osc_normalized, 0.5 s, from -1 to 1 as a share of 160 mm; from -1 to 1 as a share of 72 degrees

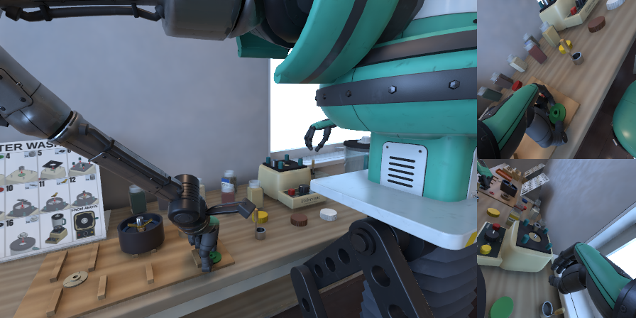R 539 -271 150, 12 24 -96, 42 87 26, 10, tips 15 35 124, 21 59 125, 4 60 125, -12 60 122, -27 62 109. L 240 263 -4, 0 0 -100, -90 44 0, 21, tips 17 -22 107, 17 -71 107, 6 -43 69, -10 -40 61, -21 -40 55. Base. Camera -214 372 343, 90 -37 -24, -38 -92 -3

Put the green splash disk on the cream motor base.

[0.000, 0.000, 0.000, 0.000, 0.000, 0.000, 0.80, 0.000, 0.000, 0.000, 0.000, 0.000, 0.000, 0.000, 0.000, 0.000, 0.000, 0.000, 0.000, 0.000, 0.000, 0.000, -0.001, 0.001, 0.067, 0.000, 0.000, 0.000, 0.88, 0.000, 0.000, 0.000, 0.000, 0.000, 0.000, 0.000, -0.007, -0.024, 0.001, 0.000, -0.017, -0.003, 0.001, -0.010, 0.000, 0.000, 0.000]
